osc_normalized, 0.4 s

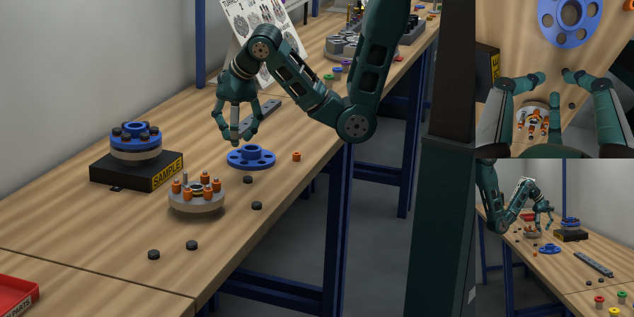R 361 156 102, 0 0 -100, -100 -2 0, 34, tips 0 -25 152, 22 12 152, -22 12 152. Base. Camera -645 1513 760, 55 -74 -39, -80 -60 1

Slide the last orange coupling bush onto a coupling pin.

[-0.128, -0.550, -0.119, 0.009, 0.005, -0.168, 0.54, 0.000, 0.000, 0.000, 0.000, 0.000, 0.000, 0.000, 0.000, 0.000, 0.000, 0.000, 0.000]
